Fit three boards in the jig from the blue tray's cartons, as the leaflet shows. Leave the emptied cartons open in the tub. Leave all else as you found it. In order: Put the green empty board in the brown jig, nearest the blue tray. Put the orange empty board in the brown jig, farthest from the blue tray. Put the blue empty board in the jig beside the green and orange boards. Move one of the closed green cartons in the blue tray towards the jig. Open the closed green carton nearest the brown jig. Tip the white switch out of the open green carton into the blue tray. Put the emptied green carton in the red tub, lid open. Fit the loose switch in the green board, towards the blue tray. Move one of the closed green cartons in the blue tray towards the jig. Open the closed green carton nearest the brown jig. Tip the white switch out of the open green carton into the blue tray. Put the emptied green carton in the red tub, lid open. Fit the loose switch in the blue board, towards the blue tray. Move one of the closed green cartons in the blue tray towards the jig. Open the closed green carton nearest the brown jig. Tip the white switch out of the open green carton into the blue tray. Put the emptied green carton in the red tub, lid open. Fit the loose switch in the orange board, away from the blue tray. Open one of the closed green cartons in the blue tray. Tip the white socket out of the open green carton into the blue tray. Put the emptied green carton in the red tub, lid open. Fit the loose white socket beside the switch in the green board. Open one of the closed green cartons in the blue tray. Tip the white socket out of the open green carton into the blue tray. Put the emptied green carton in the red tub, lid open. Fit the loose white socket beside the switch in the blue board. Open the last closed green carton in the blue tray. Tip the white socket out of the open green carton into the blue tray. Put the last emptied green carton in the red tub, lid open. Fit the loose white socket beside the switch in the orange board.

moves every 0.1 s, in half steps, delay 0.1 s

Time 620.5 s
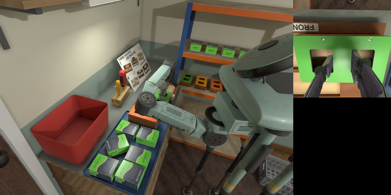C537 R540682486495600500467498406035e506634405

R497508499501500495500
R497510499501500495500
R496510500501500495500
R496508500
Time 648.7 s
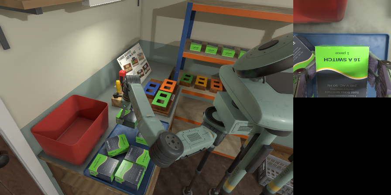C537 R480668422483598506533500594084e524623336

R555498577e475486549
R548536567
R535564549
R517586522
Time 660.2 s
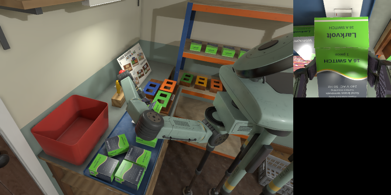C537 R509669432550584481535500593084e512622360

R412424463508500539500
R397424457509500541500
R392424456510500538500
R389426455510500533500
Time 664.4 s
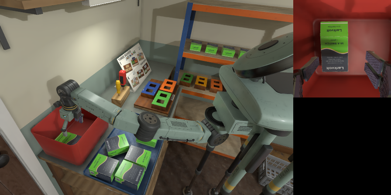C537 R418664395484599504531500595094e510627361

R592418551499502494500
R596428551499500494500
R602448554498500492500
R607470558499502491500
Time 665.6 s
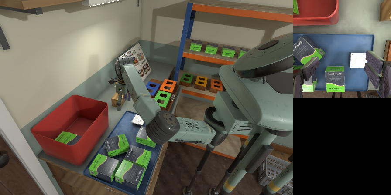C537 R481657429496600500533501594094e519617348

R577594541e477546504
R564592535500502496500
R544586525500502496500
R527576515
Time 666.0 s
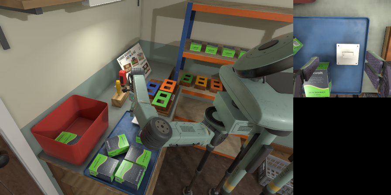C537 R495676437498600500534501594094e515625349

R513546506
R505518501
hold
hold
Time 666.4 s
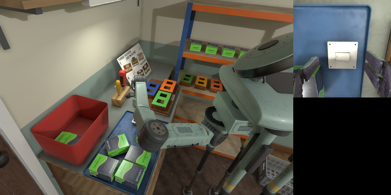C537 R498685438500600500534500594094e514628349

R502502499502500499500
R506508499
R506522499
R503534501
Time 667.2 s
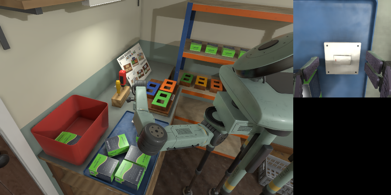C537 R499693438500600501534499594094e513632349

hold
hold
R500500500500502500460
R500500500500502500460
R500500500500500500460
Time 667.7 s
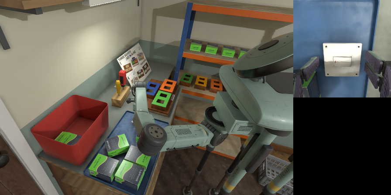C537 R499693438500600501535499594091e513632348

R500500500500500500460
R500500500500500500460
R500500500500500500460
R500500500500500500490
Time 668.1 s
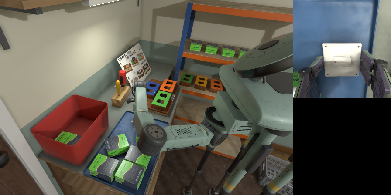C537 R499693438500600501534499594074e513632348

R500500500500500500490
R500500500500500500490
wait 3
R510484510500512500500
R531458530503536501500
R550440552506560503500
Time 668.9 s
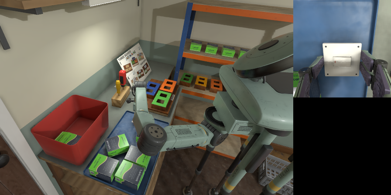C537 R500691439500600501540499592074e512631350

R561436562507574505500
R565442564506580506500
R568446567506582506500
R568456567507580508500
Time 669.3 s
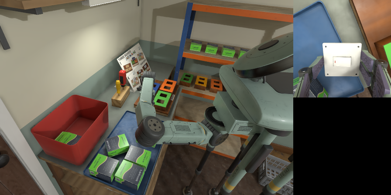C537 R512679452498600506581498559074e510628361

R569466569507582508500e482506573
R568478570506582510500e483510574
R567488568504580511500e486508577
R560498560504572511500e489510566
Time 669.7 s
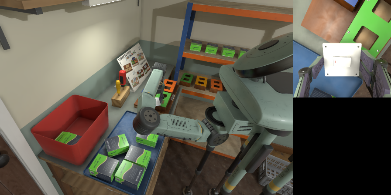C537 R526672466496599511600504505074e506629376

R549508550505560509500
R533512534503540505500
R516508516502520503500
hold
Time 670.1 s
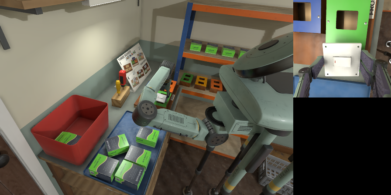C537 R535674476495599515594509468074e505631384

hold
R500500500
R503504501499500498500
R503508501
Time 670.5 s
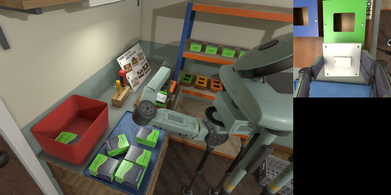C537 R535674476495599515594510467074e505631384

R501512502499498498500
R500512500
R502506496
R503502494497500499500
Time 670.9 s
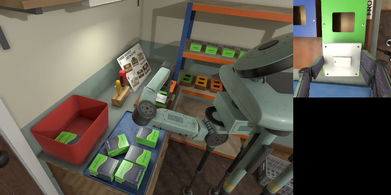C537 R536676476496599515594509468074e505632384

R502502496492500498500
R499506503485500495500
R499508505483502494500
R497508506485500495500
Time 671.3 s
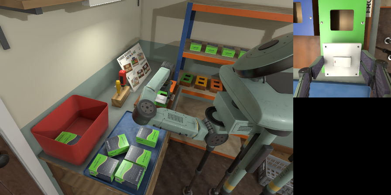C537 R536677475498600508594504467074e505631389

R499508505489500497500
R498510504492500498500
R498512504
R499512503
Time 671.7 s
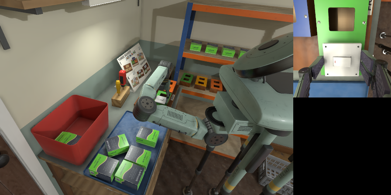C537 R536679477501600500594499467074e505631392

R500512500500500500500
R500512500
R498510501
R500506500
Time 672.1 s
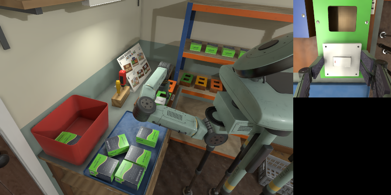C537 R535682477501600500594499467074e505632392

hold
hold
R500502500499500498522
hold
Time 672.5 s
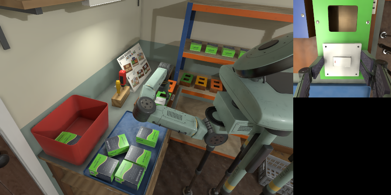C537 R535682477500600500594500467074e505632392

hold
hold
hold
hold
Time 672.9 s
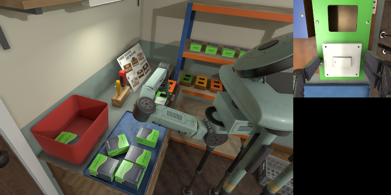C537 R535682477501600500594499467096e505633392

hold
hold
R496494493500496500500
R480476470501488502500
R460466442501478502500
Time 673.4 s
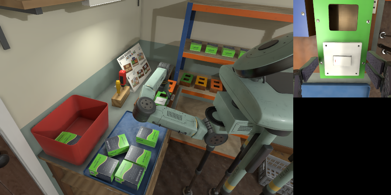C537 R534680474501600500595499470096e505632389

R442474415502468503500
R430488397500462504500
R427498389500458504500
R425502389500458504500e524514373
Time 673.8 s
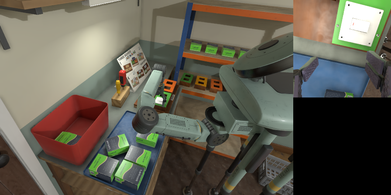C537 R521677455498600501600502496096e507630366

R425504389502458503500
R425504389502458503500
R424504387502456503500
R423504385502456503500
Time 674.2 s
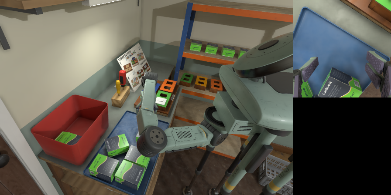C537 R505677431495600502596504526096e516634341

R424504387503456505500
R423504385503456505500
R424504387505458504500
R423504385504456502500
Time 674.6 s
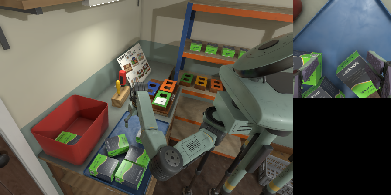C537 R490678408491600504584505555096e528638324

R425504389504456502500e547518450
R425504389505458504500e544520456
R422504388505458504500e539516464
R422504388505458504500e532512472
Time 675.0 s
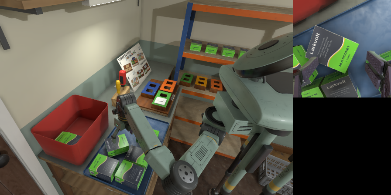C537 R475679384489599505563504577096e538641314

R423502390505456504500e527512478
R425506389506458503500
R432510401506462503500
R444514419505470504500
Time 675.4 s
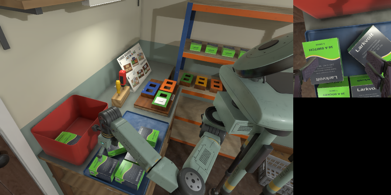C537 R460680362486599506538500593096e542644311

R468508456502482503500
hold
hold
R499500503
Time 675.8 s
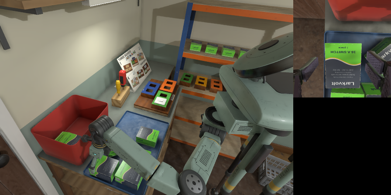C537 R456681356484599506530499595096e542645310

hold
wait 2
R499500503
hold
hold
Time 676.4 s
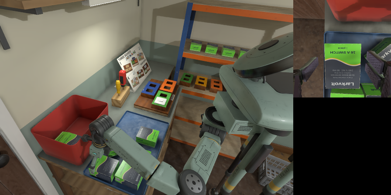C537 R456681356484599505531500595096e542645311

hold
R498514501
R498530504
R499546503
R498550501
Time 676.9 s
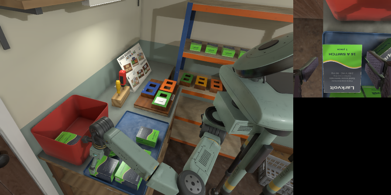C537 R455686357484599506531500595096e542647310

R500550500
R500540500
R502522499
hold
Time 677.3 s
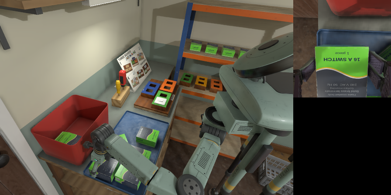C537 R455695356484599505531500595096e543651309

R500500500
hold
R500500500500498500480
hold
hold
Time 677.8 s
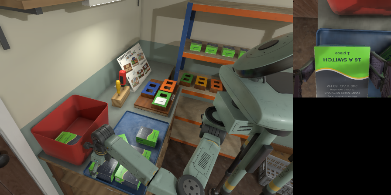C537 R455695356484599505530500595094e543651309

hold
hold
hold
hold
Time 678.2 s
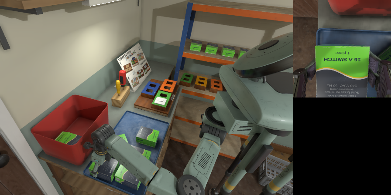C537 R455695356484599505530500595085e543651309

hold
R500494500
R500456500
R498414501
R501390502
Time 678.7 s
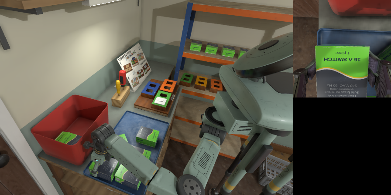C537 R455689356483598505530500595084e542647310

R503392510
R512414530
R522434554
R539462584
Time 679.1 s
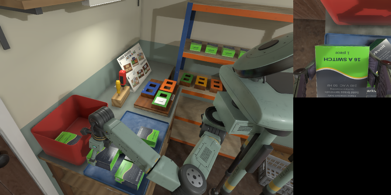C537 R457669360484598505530500595084e541636313

R548482608e478484522
R554496623e471490526
R556500627
R558500630
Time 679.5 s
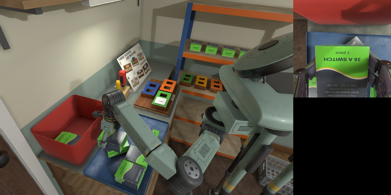C537 R467665383483598505530500596084e535633318

R558500630
R557500628
R559502627
R557504628
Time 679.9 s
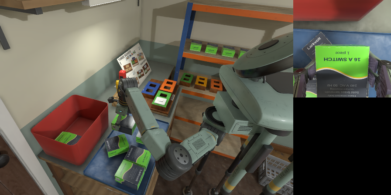C537 R478666409483598505530500596084e527627330

R553512622
R547534602e456498569
R537560580
R523588552
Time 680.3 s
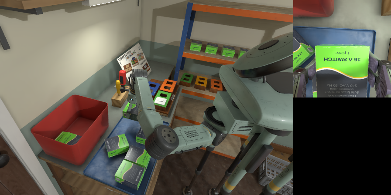C537 R489670432483599505530501596084e518625344

R512604530
R507602512
R502586503
R500552500
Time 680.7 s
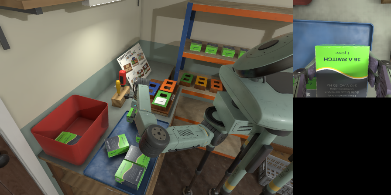C537 R491690438484599505530500596084e514633346

R499520498
hold
hold
R500500500
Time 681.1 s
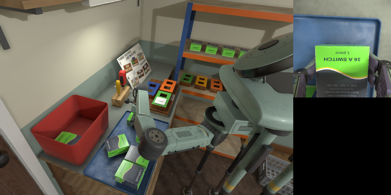C537 R491695438484598505530500595084e514634345

hold
R500500500500502500514
R500500500500502500511
R500500500500500500500
hold
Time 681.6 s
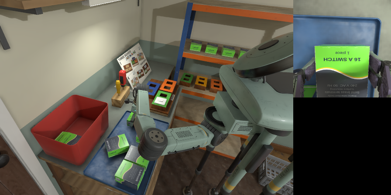C537 R491695438484598505530500595095e514634345

hold
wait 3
R490502503498498492500
R473504509493496479500
R467504510491486473500
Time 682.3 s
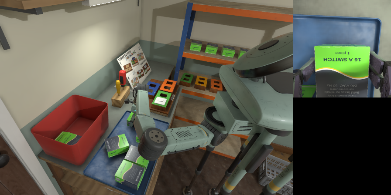C537 R490695438487599504529500596096e512635348

R474502508494468478500
R489500504499466489500
R495500503498480497500
R498500501500494500500
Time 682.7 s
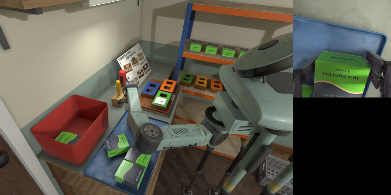C537 R485695440500600500511500599096e510635353

hold
hold
R500500500500500500481
hold
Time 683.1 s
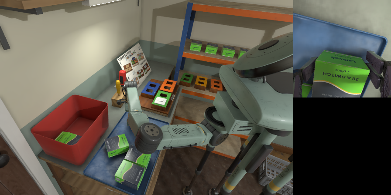C537 R485695440500600500510500599095e510635353

hold
hold
hold
hold
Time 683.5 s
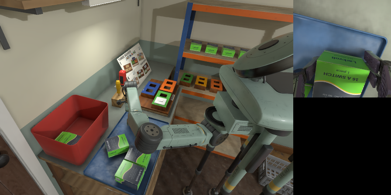C537 R485695440500600500510500599087e510635353

hold
hold
R500502500501500506500
R497504502506500519500
R494504501511500531500
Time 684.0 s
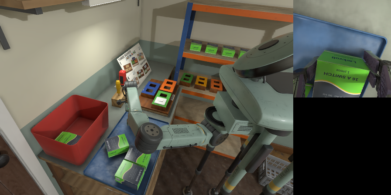C537 R485695440497600500510500599087e511634352

R490506503515502538500
R489506504516502539500
R487506505518500543500e518502462
R487504505517500546500
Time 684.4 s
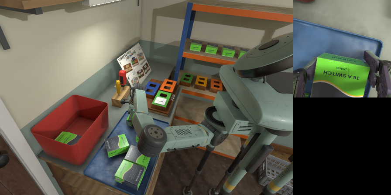C537 R484695440473596508511495599087e514632346

R488504502518502547500
R489504504517502546500
R490504503519500545500
R490504503518500543500
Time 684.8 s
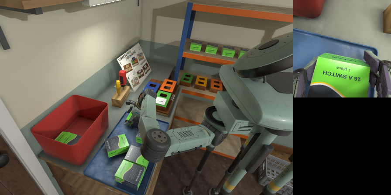C537 R481695441445582516514490598087e516632341

R493502504516500539500
R495502503512502530500
R498504504
hold
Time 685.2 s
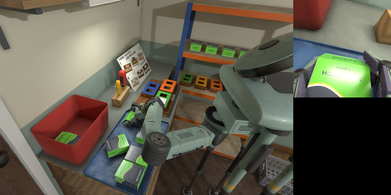C537 R480694441428565522517486597085e516635340

hold
R500502500500500500500
hold
hold
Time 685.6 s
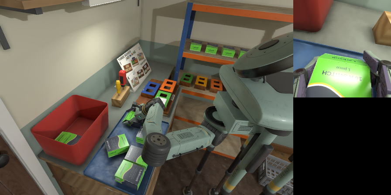C537 R480694442427565522518486597085e516634340

hold
R500500500500500500500
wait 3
R500500500500500500514
R500500500500500500513
hold
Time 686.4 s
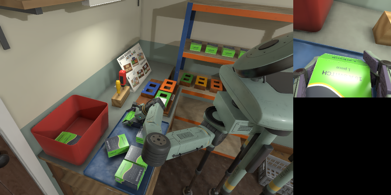C537 R480694442427565522518486597089e516634340

hold
hold
hold
hold
